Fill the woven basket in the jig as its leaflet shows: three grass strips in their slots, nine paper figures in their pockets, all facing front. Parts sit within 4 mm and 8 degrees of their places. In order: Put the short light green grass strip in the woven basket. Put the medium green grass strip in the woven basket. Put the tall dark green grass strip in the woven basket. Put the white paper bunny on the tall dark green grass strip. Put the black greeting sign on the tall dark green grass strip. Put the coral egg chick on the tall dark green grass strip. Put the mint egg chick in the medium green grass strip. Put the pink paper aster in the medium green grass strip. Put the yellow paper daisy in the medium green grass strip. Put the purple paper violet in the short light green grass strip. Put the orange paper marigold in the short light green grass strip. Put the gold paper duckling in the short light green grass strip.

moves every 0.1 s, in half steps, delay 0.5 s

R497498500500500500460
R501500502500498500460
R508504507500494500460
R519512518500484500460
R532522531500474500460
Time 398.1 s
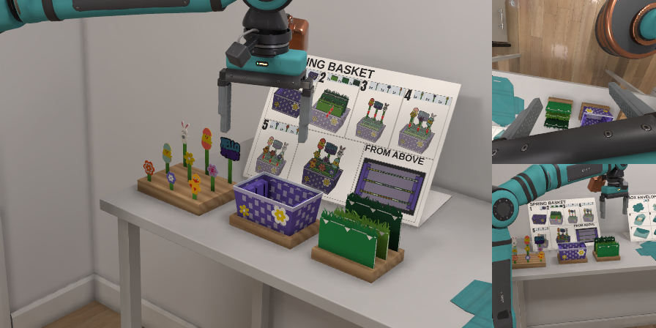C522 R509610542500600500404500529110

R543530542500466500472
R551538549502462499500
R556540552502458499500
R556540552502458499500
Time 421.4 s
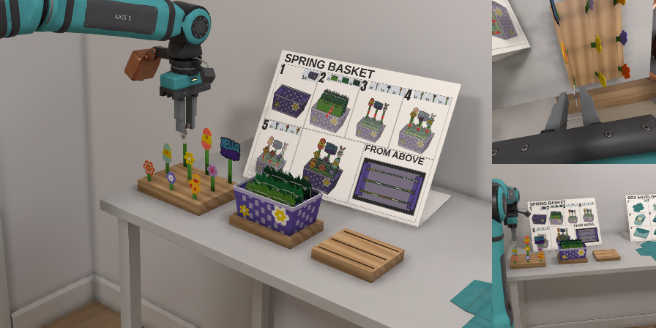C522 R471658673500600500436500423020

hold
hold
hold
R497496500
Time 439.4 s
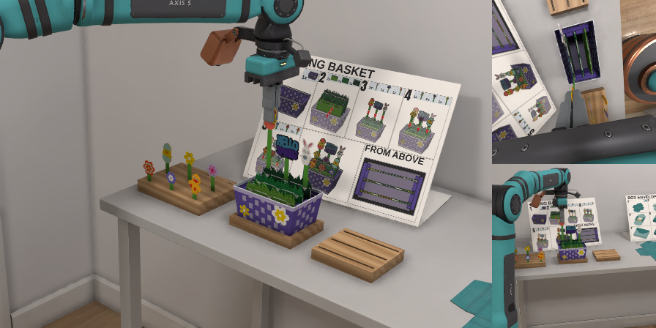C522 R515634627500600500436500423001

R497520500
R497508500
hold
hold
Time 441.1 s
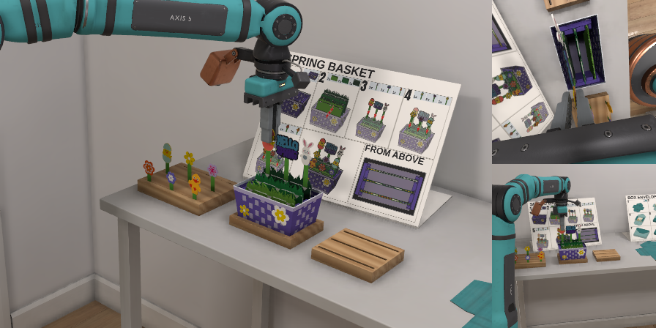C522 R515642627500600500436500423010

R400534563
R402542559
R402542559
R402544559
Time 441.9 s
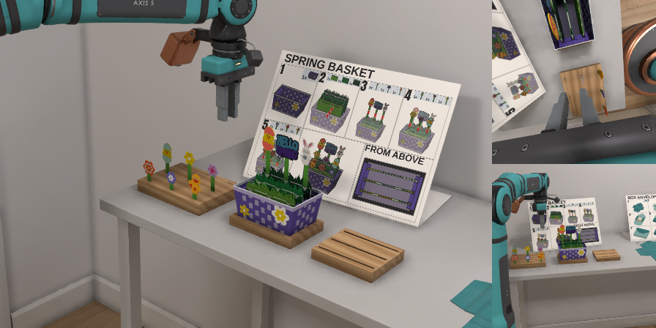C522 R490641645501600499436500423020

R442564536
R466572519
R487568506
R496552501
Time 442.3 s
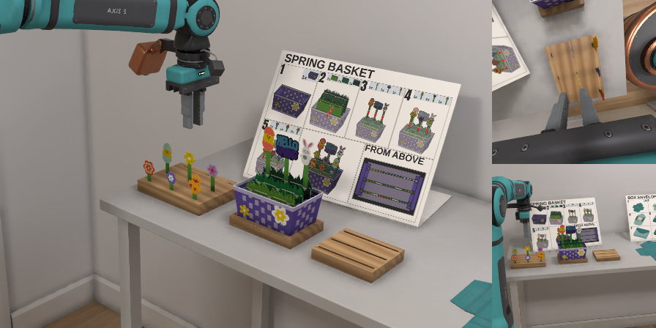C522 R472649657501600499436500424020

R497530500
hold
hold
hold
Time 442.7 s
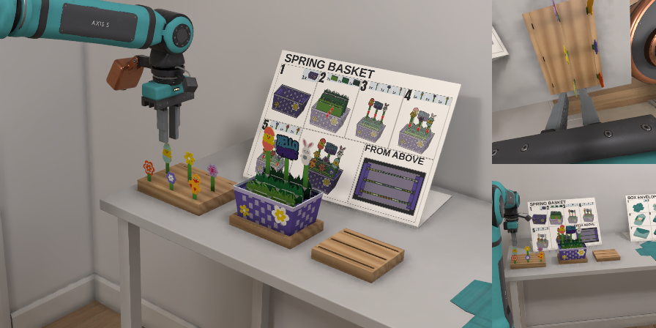C522 R462662663501600500436500423020

R499498498500500500480
hold
hold
hold
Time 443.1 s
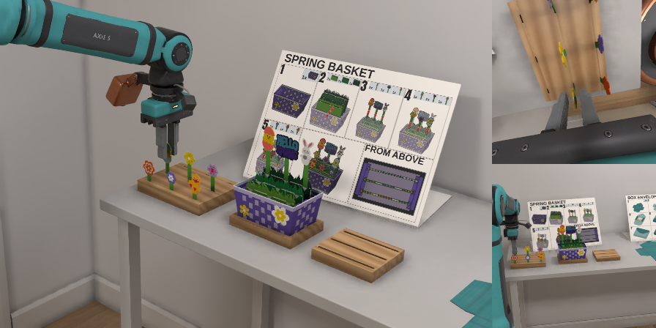C522 R462668663500600500436500423020

R499496498
R499484498
R499468498
R497440500
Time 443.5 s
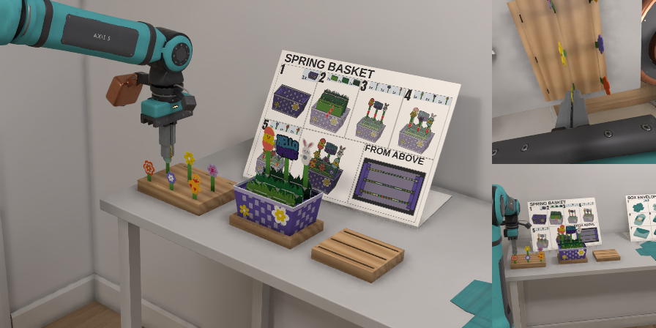C522 R462668663500600500436500423001

R499414498
R502390496
R510384487
R536408464
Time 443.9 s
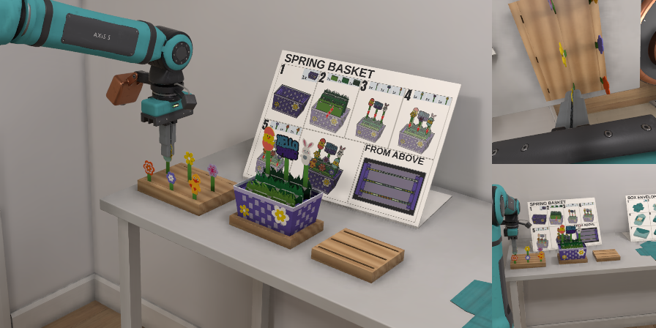C522 R462666663500600500436500423001

R567442440
R589474422
R596490415
R596496412
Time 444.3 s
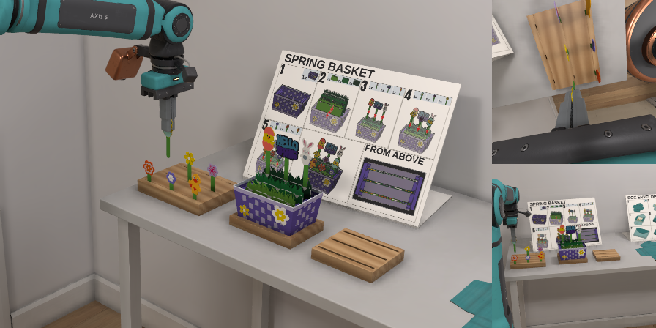C522 R463647662500600500436500423001

R598498411
R599500412
R597500413
R597500413
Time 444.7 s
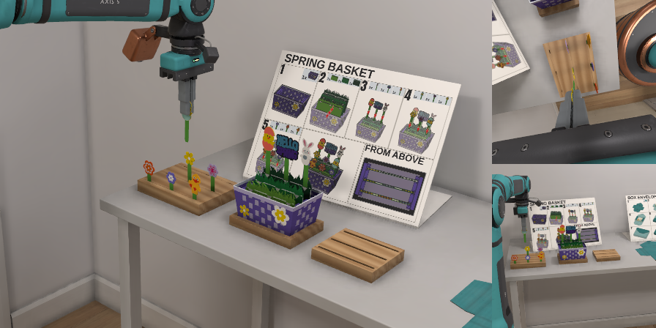C522 R477640649500600501436500423001

R596500412
R598500411
R596500412
R589502420
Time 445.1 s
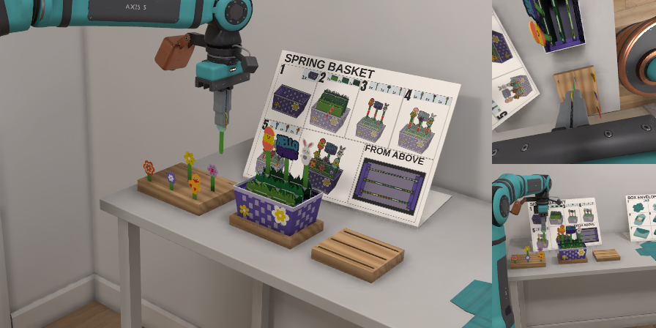C522 R496640633500600501436500423001

R578504428
R556508448
R534510466
R515508483
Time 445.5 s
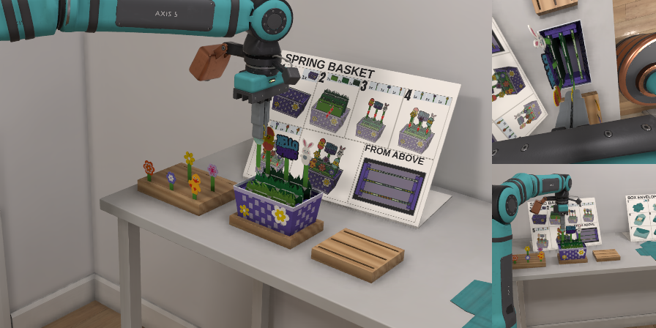C522 R514640617500600501436500423001

hold
hold
hold
R502504503
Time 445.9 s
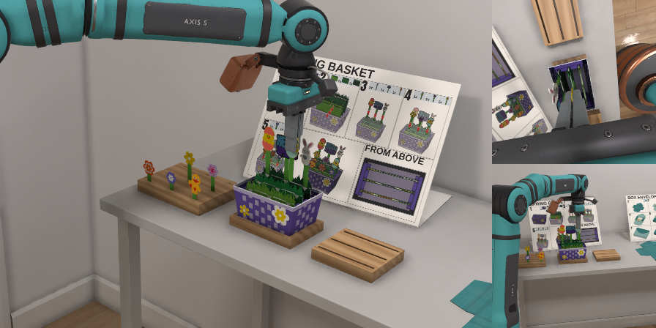C522 R526642606500600500436500423001

R506510508502500499500
R507516509
R503516508
R500516503
R498518501
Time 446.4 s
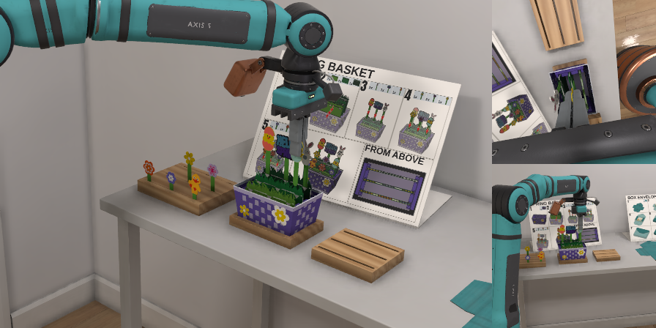C522 R527642606500600500436500423001

R499526498
R499534498
R498538497
R496536498
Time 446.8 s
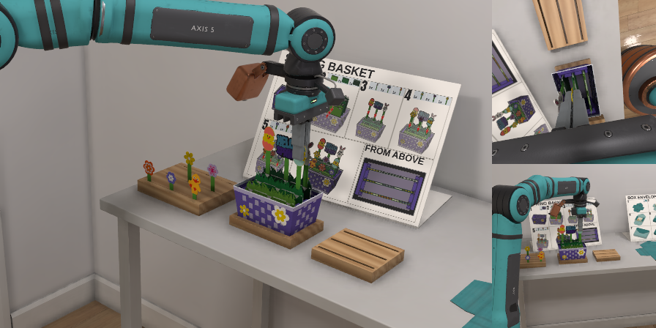C522 R529646607501600500436501423001

R496522498
hold
hold
hold
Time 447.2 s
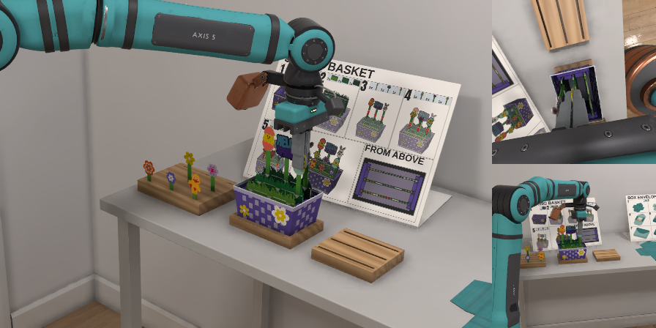C522 R529651607500600500436500423001

R499498498500500500515
R499498498500500500509
hold
hold
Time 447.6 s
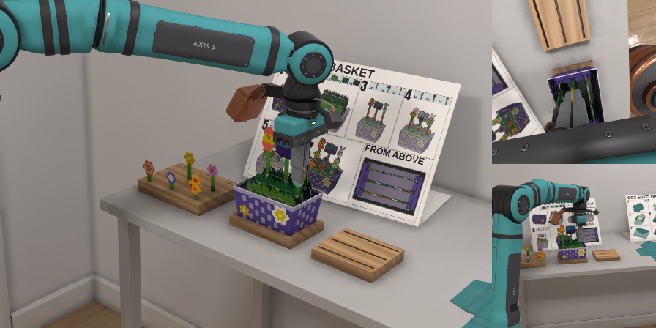C522 R529655607501600500436501423001

hold
hold
R497492500
R497480500
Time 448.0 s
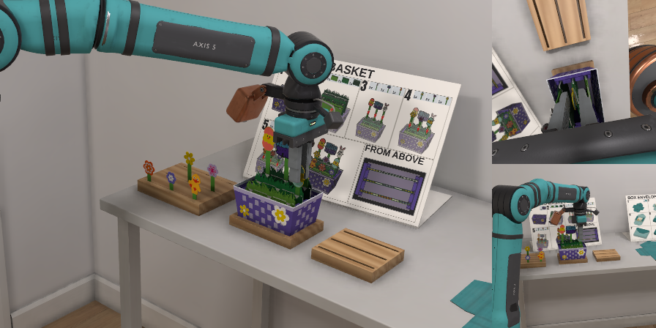C522 R529656607500600500436501423010

R494462502
R487440506
R466438522
R437456542
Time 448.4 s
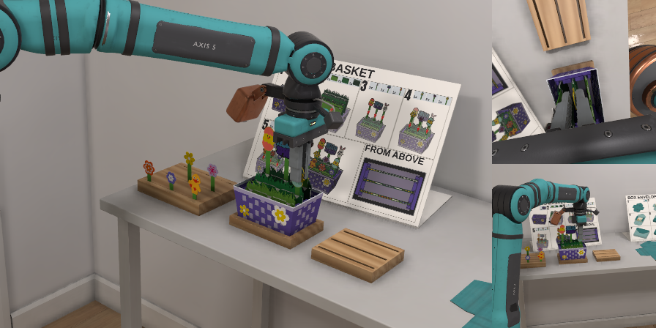C522 R529655607500600500436501423010

R413478561
R401492568
R399500569500498500510
R402508569
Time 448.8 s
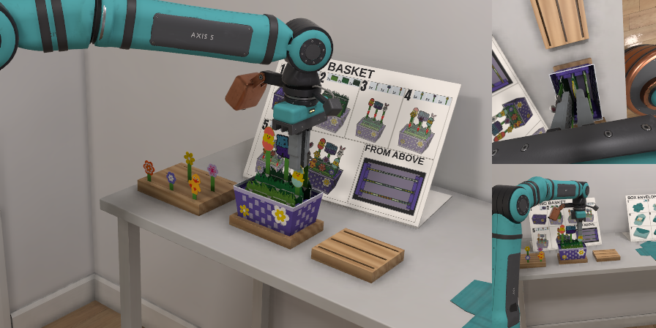C522 R526647609500600500436501423010

R408522570501500502500
R414540572
R426556568
R437566562
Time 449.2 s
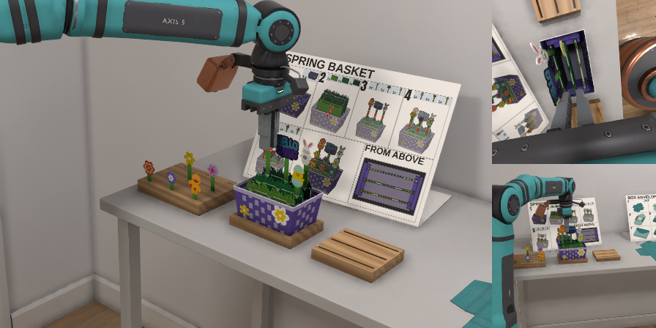C522 R509644621501600500436501423010

R453574544
R471578525
R487570510
R494552502
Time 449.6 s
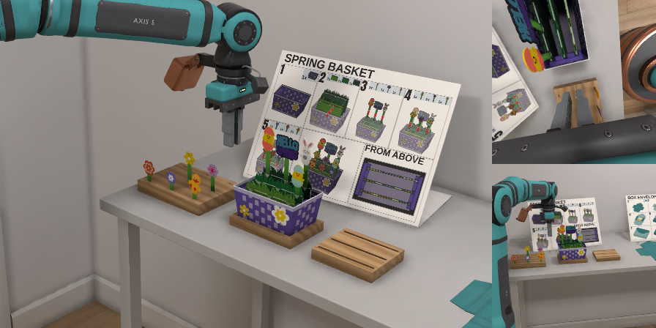C522 R493651635501600500436500423020

R497528500
hold
R499500498
hold
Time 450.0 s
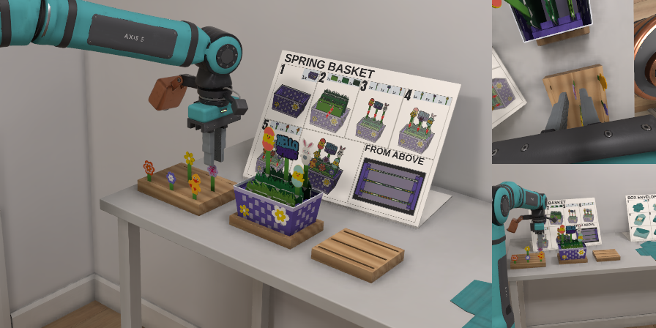C522 R487666641500600500436500423020

hold
R499496498500500500480
hold
hold
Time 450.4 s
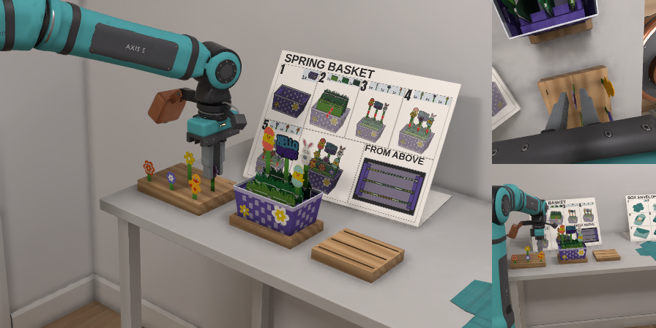C522 R487670641500600500436500423020

R497498500
R497492500
R497482500
R499460498
R499436498
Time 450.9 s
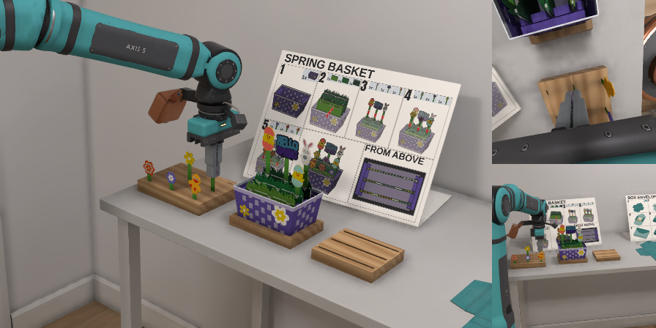C522 R487670641500600500436500423001

R499412498
R499394498
R513396485
R536414464
R561442442
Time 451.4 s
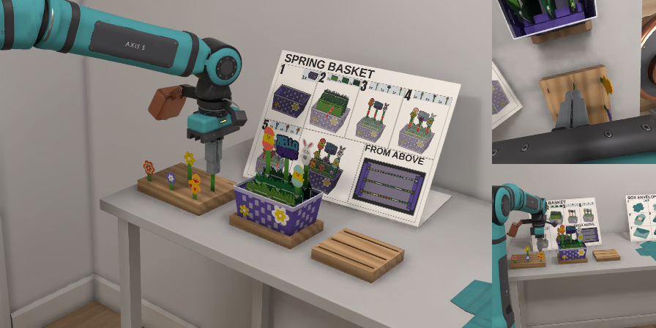C522 R487665641500600500436500423001

R576472428
R585492420
R585498418
R583500422
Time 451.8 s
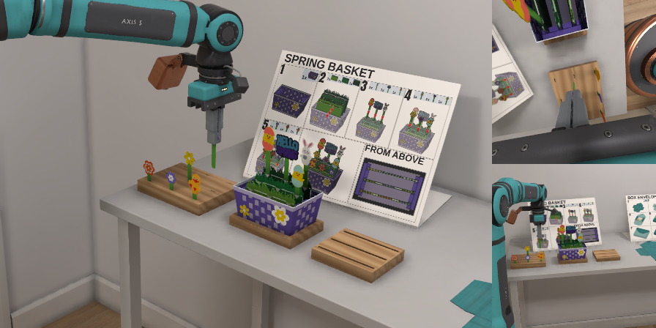C522 R489647640500600501436501423001

R574502429
R558506444
R537510463
R518508481
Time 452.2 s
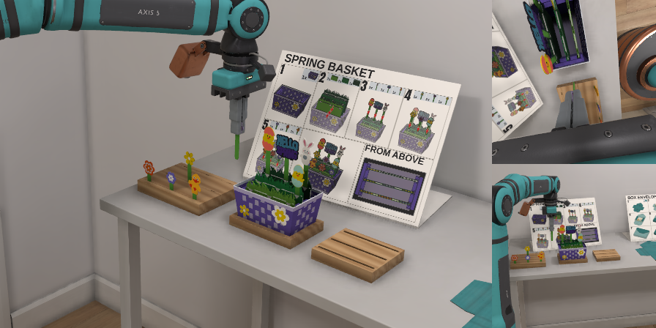C522 R504642627500600501436500423001

R505504491
hold
hold
hold
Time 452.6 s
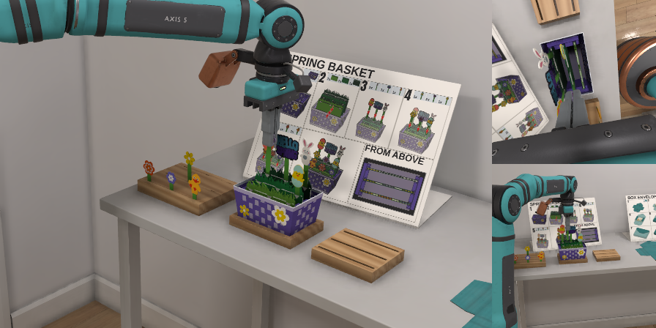C522 R517643615499600501436500423001

R502504503
R506512508499500498500
R506518508
R502516506
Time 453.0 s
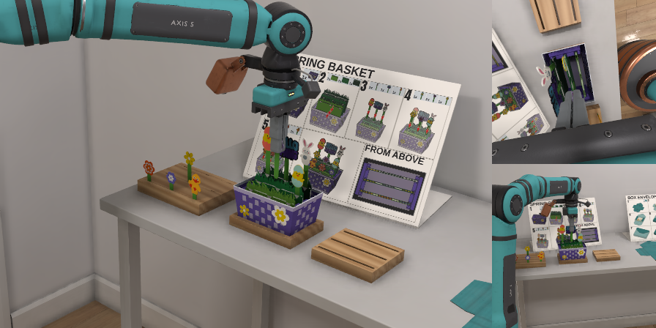C522 R518644613500600500436500423001

R500514503502500499500
R498516501
R497526500
R496534498
R498538497
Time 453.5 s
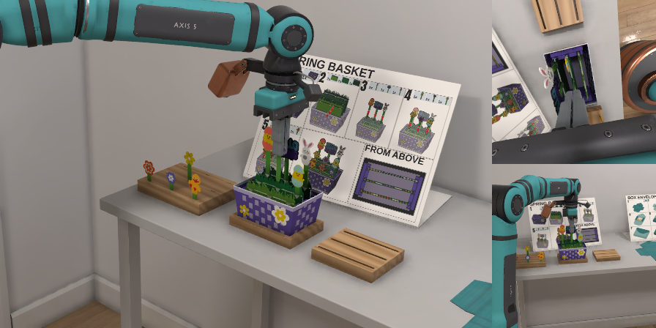C522 R520647614500600500436500423001

R498534497
R499522498
R497508500
hold
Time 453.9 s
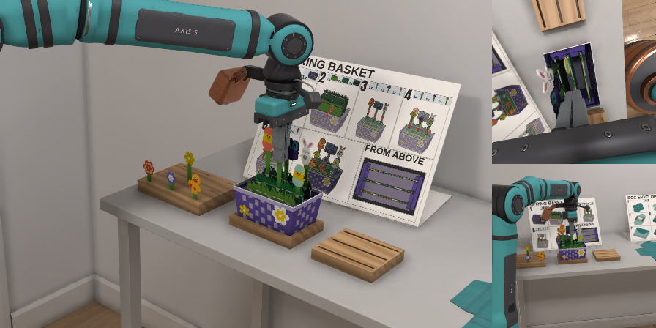C522 R520651615501600500436501423001

hold
hold
hold
R499496498500500500514
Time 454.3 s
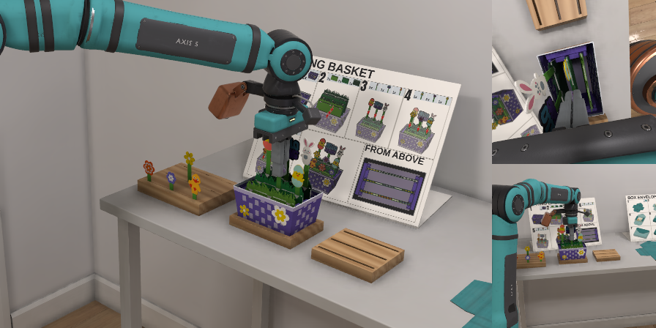C522 R520657614501600500436501423001

R499496498500500500509
hold
R496498498
R496492498
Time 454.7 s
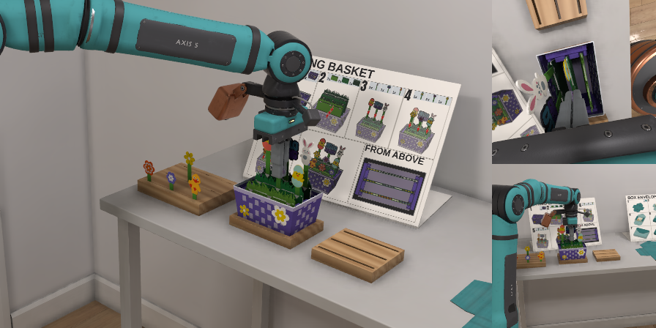C522 R520657615501600500436501423001

R496480498
R492462503
R482444509
R459446525
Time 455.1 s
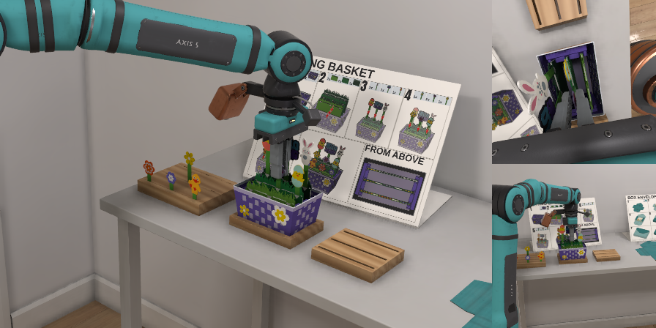C522 R520657615501600500436500423009

R428464544
R409486562500500500511
R401498568
R403508571
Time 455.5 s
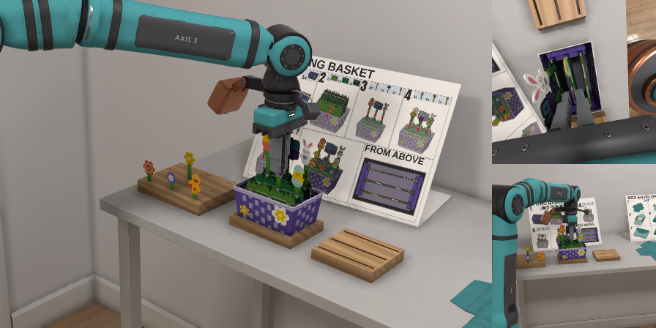C522 R519652615501600500436501423009

R407514576
R409520579
R411524580
R415530577
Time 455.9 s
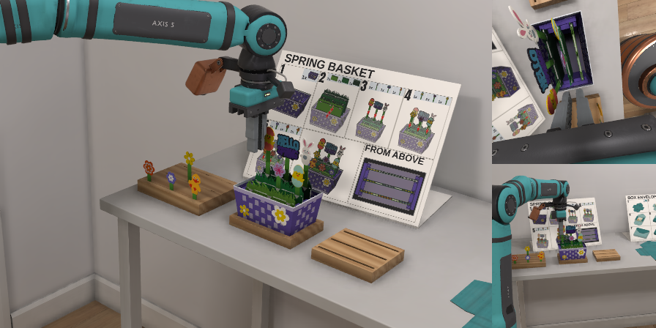C522 R504647626501600500436500423020

R422536572
R439548555
R462564532
R484564512
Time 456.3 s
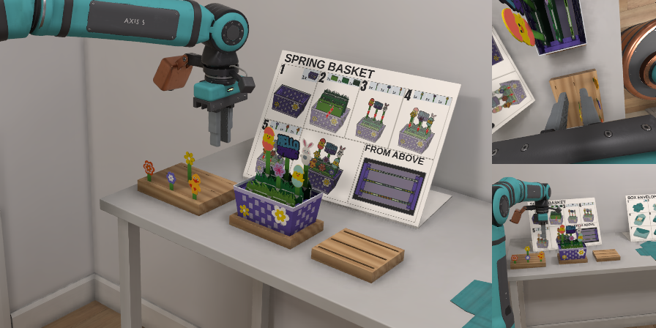C522 R487651641501600499436500423020

R494550502501500502500
R497530500
hold
hold
